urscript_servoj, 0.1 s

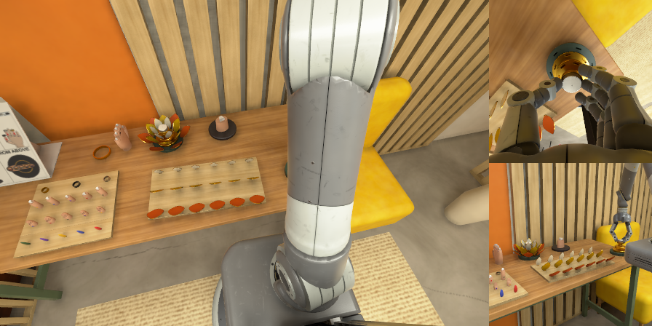R joints -13 21 -40 125 6 49 82, 442 -163 101, -3 0 -100, -70 -71 2, 34, tips 0 -27 176, 30 22 177, 0 30 179, -30 21 176. Torso joints 659. Base. Head -10 56. Camera 10 144 771, 55 -10 -83, -17 -98 0
servoj([-0.2233, 0.3601, -0.6966, 2.1797, 0.1010, 0.8614, 1.4298])
rq_move(199)
set_thumb([0.000, -0.027, 0.176])
set_index([0.030, 0.022, 0.177])
set_middle([0.000, 0.030, 0.179])
set_ring([-0.030, 0.021, 0.176])
set_torso([0.659])
set_base([0.000, 0.000, 0.0000])
set_head([-0.1746, 0.9758])

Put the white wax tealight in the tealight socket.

servoj([-0.2190, 0.3619, -0.6935, 2.1816, 0.1076, 0.8571, 1.4247])
rq_move(189)
set_thumb([0.000, -0.030, 0.176])
set_index([0.030, 0.027, 0.177])
set_middle([0.000, 0.033, 0.178])
set_ring([-0.030, 0.026, 0.176])
set_head([-0.1767, 0.9759])
